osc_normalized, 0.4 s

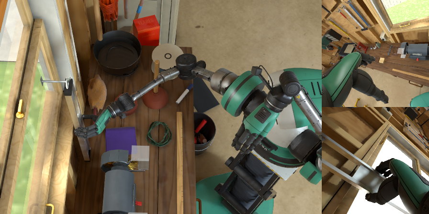R 561 -597 351, 71 -70 -6, 70 71 -6, 56, tips 16 9 125, 21 80 125, 4 79 125, -12 79 121, -27 78 109. L 299 -15 780, 0 0 -100, -100 0 0, 96, tips 15 12 123, 21 -106 124, 4 -106 125, -13 -107 122, -28 -104 102. Camera 971 215 2050, -37 -33 -87, -72 70 4

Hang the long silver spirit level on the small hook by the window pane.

[0.013, 0.001, -0.003, 0.002, -0.006, -0.004, 0.14, 0.000, 0.000, 0.000, 0.000, 0.000, 0.000, 0.000, 0.000, 0.000, 0.000, 0.000, 0.000, 0.000, 0.000, 0.000, 0.000, 0.000, 0.000, 0.000, 0.000, 0.000, -1.00, 0.000, 0.000, 0.000, 0.000, 0.000, 0.000, 0.000, 0.000, 0.000, 0.000, 0.000, 0.000, 0.000, 0.000, 0.000]
